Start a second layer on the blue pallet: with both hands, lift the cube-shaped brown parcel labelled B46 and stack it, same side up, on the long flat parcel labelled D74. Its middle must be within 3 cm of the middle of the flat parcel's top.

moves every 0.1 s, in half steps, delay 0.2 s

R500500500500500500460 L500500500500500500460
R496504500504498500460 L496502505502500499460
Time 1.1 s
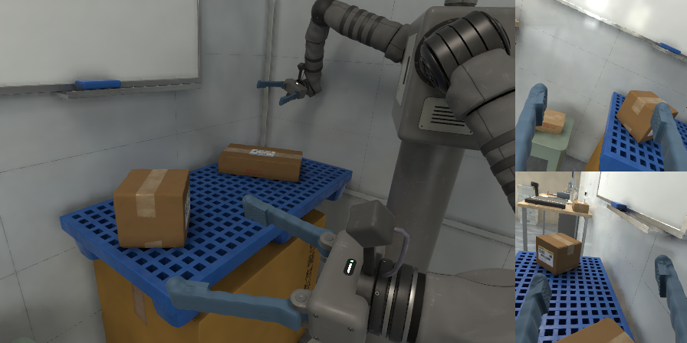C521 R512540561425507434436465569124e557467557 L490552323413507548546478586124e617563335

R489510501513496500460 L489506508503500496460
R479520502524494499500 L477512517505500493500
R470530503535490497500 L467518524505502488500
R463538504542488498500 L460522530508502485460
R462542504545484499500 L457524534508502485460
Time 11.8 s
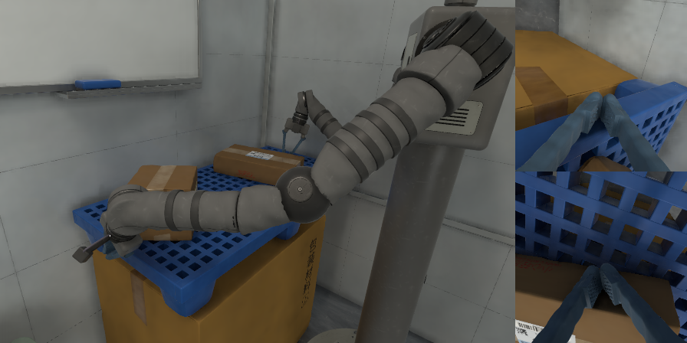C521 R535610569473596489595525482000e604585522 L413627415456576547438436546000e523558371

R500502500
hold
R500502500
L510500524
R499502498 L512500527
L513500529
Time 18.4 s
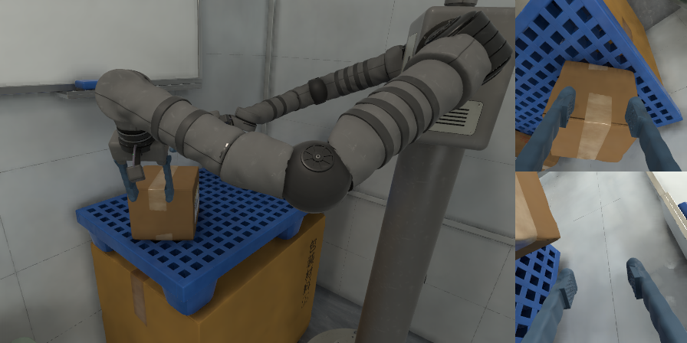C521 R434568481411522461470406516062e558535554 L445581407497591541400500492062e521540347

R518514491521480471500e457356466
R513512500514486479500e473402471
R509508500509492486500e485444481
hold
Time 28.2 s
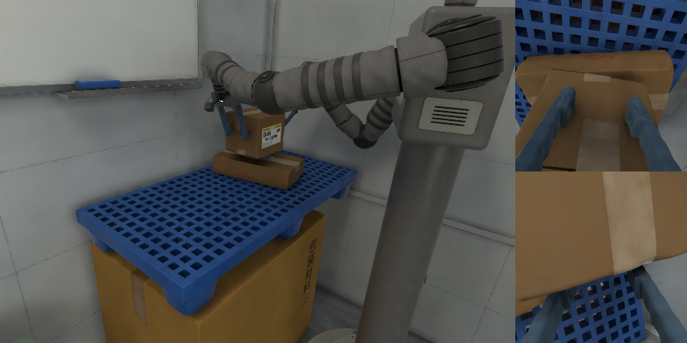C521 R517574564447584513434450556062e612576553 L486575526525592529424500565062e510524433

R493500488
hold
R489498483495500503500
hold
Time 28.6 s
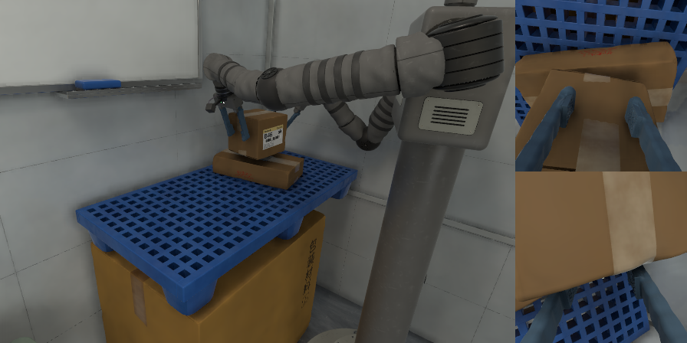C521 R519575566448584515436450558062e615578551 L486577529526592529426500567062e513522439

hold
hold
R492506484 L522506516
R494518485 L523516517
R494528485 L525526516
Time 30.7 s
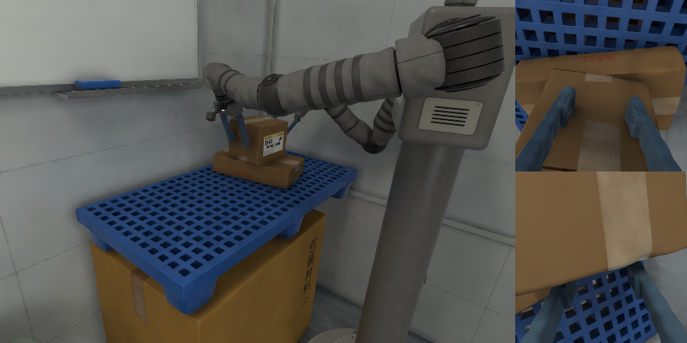C521 R521582569447583516437449559062e620580548 L487582528527592530426500568062e513526438

R456456605526524498540e389494453 L455420449500500500540
R451454600521518498540e404478485 L455414449499500498540
R455460585515512499540 L459420456499500498539
R463468567509506500521 L468436465
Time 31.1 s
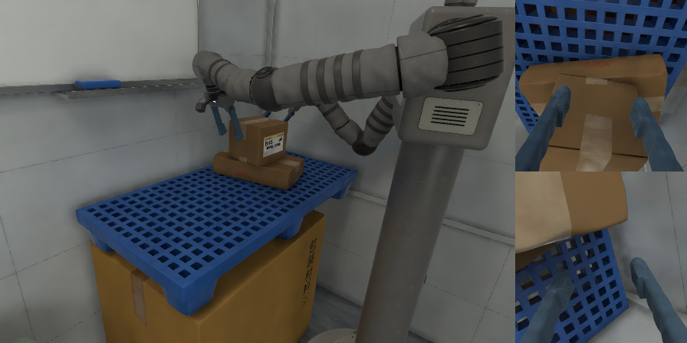C521 R516576585450580534444441558082e606580542 L480573520527592530426499568085e508521431

R477480542 L482460478
R489488522503502501500
hold
L499498498
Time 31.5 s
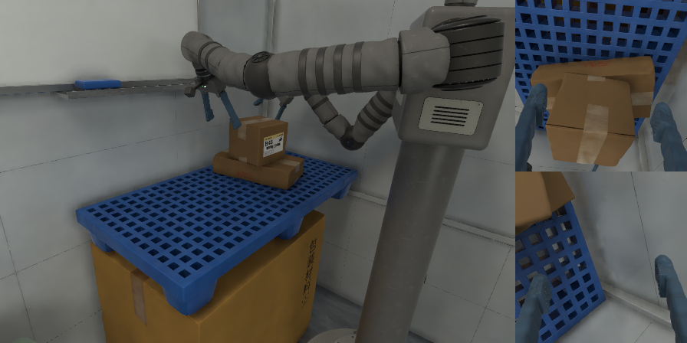C521 R509570597453578541447438557124e596576544 L474561514527591530426500567124e505514428

hold
R500500500
hold
hold
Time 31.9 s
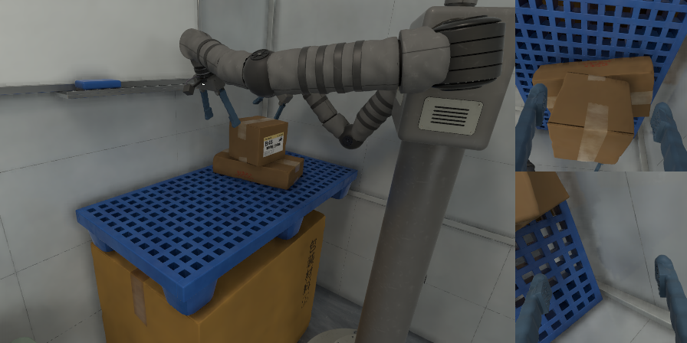C521 R509570598453578541447437557124e596575545 L473560513528591530426500568124e505513428

hold
hold
hold
hold
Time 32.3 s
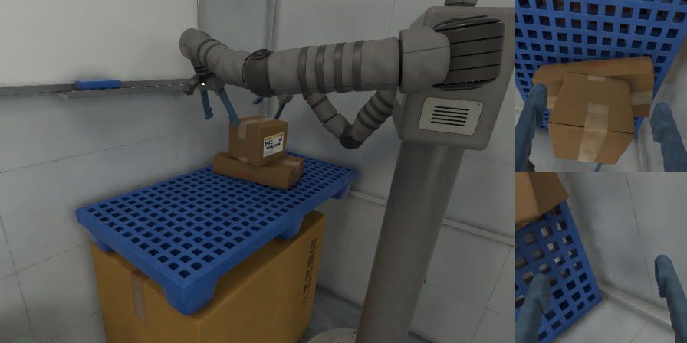C521 R509570598453578542447437557124e596575545 L473560513528591530426500568124e505513428

hold
hold
hold
hold
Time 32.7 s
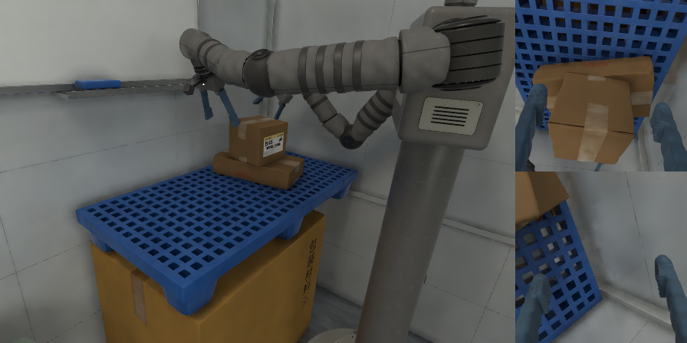C521 R509570598453578542447437557124e596575545 L473560513528591530426500568124e505513428

done
